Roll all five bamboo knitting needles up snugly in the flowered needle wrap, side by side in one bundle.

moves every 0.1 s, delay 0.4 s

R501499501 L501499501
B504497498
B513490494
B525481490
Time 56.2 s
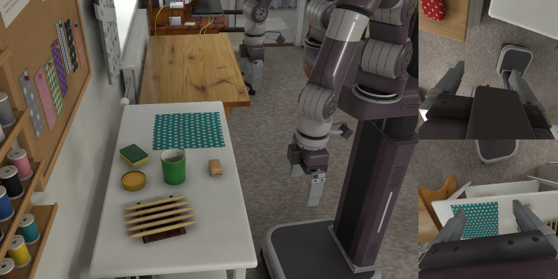C533 R537641561499600499516500401094e569523575 L555650429501600501484499599094e582534457

B535474486
B542468482
B544465480
B543466481
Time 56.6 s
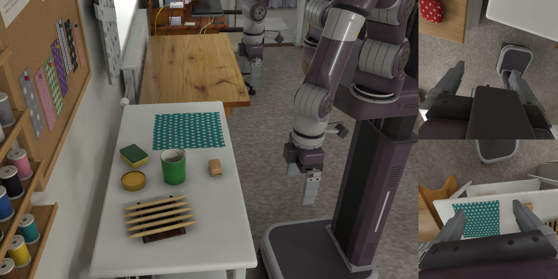C533 R535640563499600500515500401094e567523577 L551650431500600501485499599094e579534459

B538471484
B530478487
B518487492
hold
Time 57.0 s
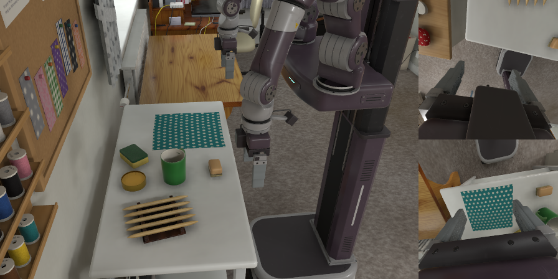C533 R517641578500600500511500401094e550523590 L527650445501600501490499599094e556534472

hold
hold
hold
hold
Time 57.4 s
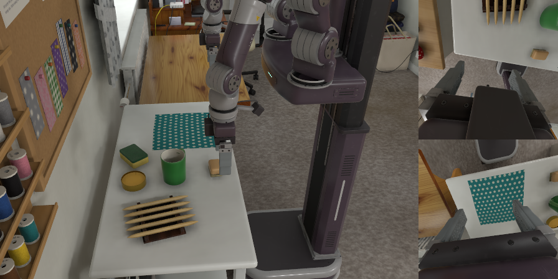C533 R503641590500600499507499400094e538523600 L508650457501600501493499600094e539534482

hold
hold
hold
hold
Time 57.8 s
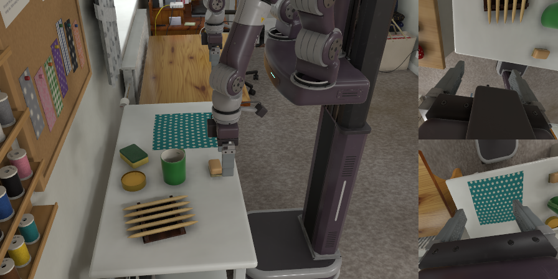C533 R505640589499600500507500400094e538523600 L510650456501600501493499600094e539534482

hold
R499502507500492500500 L485502505500498500460
R498504512500484500500 L470504510500496500460
R497504514500481500500 L460506513500495500460
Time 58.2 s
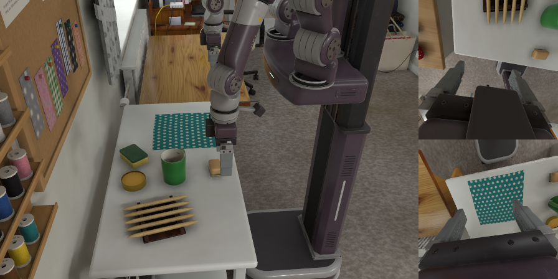C533 R504640589499600500507500400094e538523600 L509650456501600501493499600094e539534482

R498504514500481500500 L455507514499494501462
R498504514500481500500 L453507515499494501500
R499504514500481500500 L453507515500493501500
R499503513500482500500 L454509515500492502500
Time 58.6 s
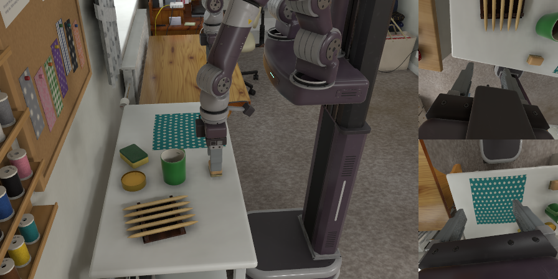C533 R504642592499600500522500402094e537524601 L501651459501600501489499599049e535536483

R499503513500482500500 L455510514500492502500
R498503512500481500500 L456513514500494501500
R498504512500481500500 L458518513500496501500
R499504512500481500500 L469522510
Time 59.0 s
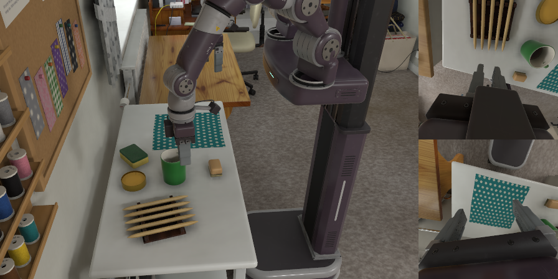C533 R502644598500600499549499413094e534525604 L481655465501600500480500598020e523544486

R500503511501481500500 L481523506500499501500
R500503510501482500500 L492514503500499502500
R500503510500482501500
R499503511500481501500
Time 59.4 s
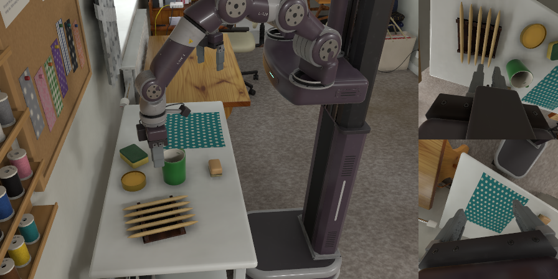C533 R501645603500600499571499430094e532526606 L463662471501600500472500596020e512556489

R499503511500481500500
R499503510500482500500
R498503510500481500500
R497506516500481500500 L501500500
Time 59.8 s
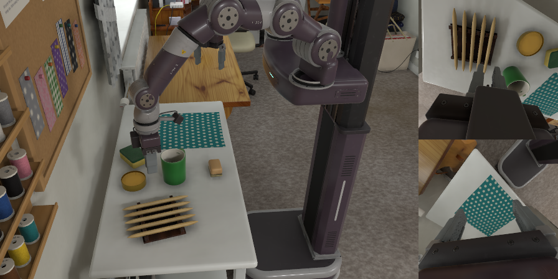C533 R501647607500600499586500449094e531527609 L459667472500600500471500596020e508562490

R497510522500481500500
R497512523500482500500
R497511520501484501500
R499506513501489501500
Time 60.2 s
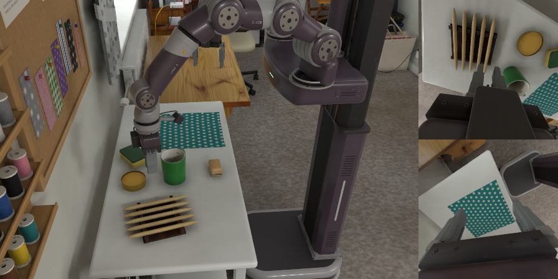C533 R499649612500600499598500479094e529528611 L459667472500600500471500596020e508562490

hold
R501499501
hold
R501500500
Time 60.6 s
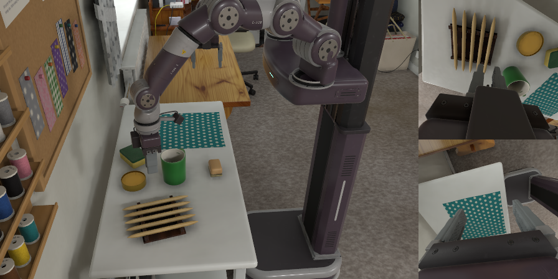C533 R498654621500600500600500505094e524532617 L459667472500600500471500596020e508562489

hold
L501498501
hold
hold
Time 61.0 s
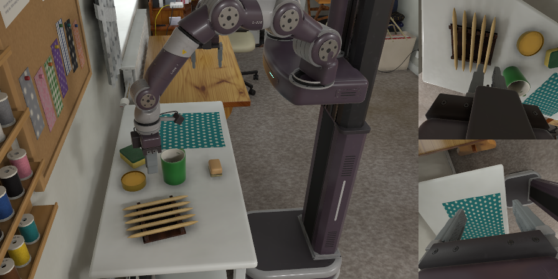C533 R498654621500600500600500506094e524532618 L460667472499600500471500596020e508562489

hold
R501501500 L501501501
R501507500e499508500 L501506501e499508500
R500515501e499516500 L501514500e499516500
R501522501e497522501 L501522500e499523500
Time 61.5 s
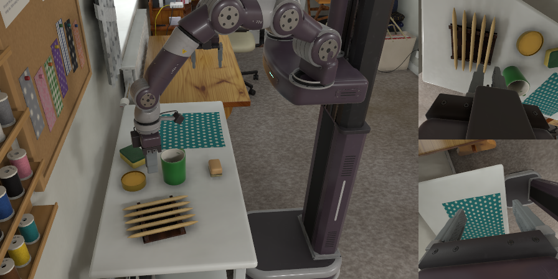C533 R498654621500600500600500506094e524532617 L460667472499600500471500596020e508562490

R501523500e496523501 L501523500e498524500
R501520500e498521500 L501520500e499522500
R501520500e499521500 L501519500e499521500
R501519500e500520500 L501518501e499520500
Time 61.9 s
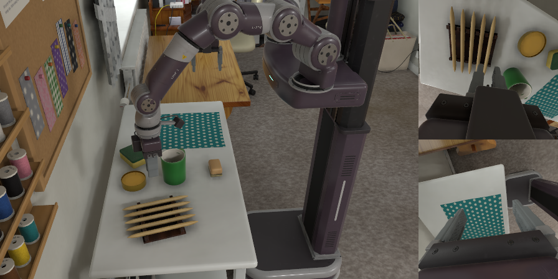C533 R498659621500600500600500506094e524536618 L460672472500600500471500596020e508565490

R501518500e500520500 L501518501e499520501
R501518501e500520500 L501518500e499521500
R501518501e500519500 L501518500e499520500
R501514500e502517500 L501514500e500518501
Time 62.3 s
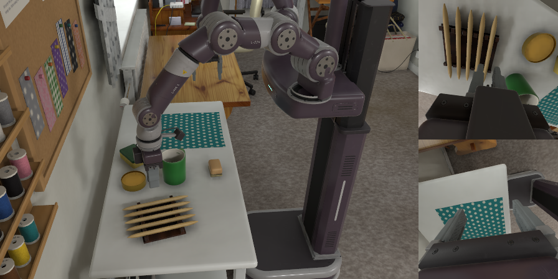C533 R498668621500600500600500506094e523545618 L460681472500600500471500596020e508575489

R501507500e504510499 L501507500e501511501
hold
hold
L501499501
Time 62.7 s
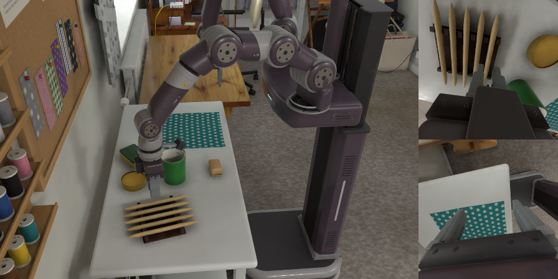C533 R498677621500600500600500506094e523554618 L460690472500600500471500596020e508583489

hold
L501500501
L501508500
L501517500500500499500
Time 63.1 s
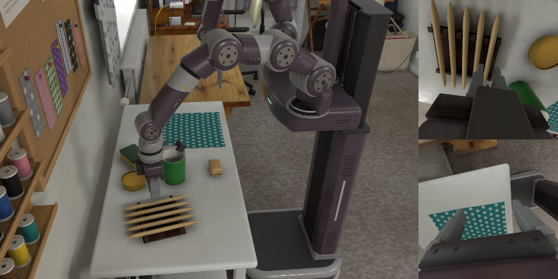C533 R498677621500600500600500506094e524556617 L460691472499600500471500596020e508586490

L500521500
L500521500
L501515500
L501506500
